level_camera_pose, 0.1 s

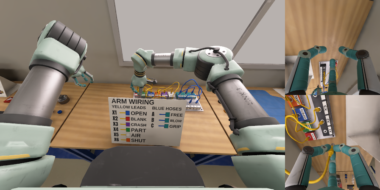R -27 443 451, -9 99 8, -67 0 -74, 7, tips 0 -13 144, 8 5 143, -10 6 143. L -383 413 521, 11 97 20, -56 -11 82, 38, tips 0 27 146, 23 -13 147, -24 -13 147. Base. Head 0 46. Camera 644, 0 72 69, 100 0 0
R493611363491599508433500426007t500500500i500500500m500500500 L404603380511597520444489582038t500500500i500500500m500500500 B500500500 E500500

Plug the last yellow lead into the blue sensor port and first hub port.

R493620363491599508433500426022t500525484i472483475m529482475 L405603380511597520444489582039
